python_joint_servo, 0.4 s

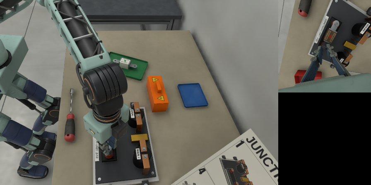R joints 8 50 -51 71 39 76 163, 520 -347 84, 1 0 -100, 65 76 0, 16. Torso joints 296. Camera 555 -620 674, 7 63 -77, 100 0 9
arm.servo_j([0.139, 0.881, -0.896, 1.237, 0.676, 1.320, 2.843])
arm.gripper.move(0.016)
torso.move(0.296)

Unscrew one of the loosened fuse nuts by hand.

arm.servo_j([0.113, 0.922, -0.959, 1.246, 0.743, 1.328, 3.000])
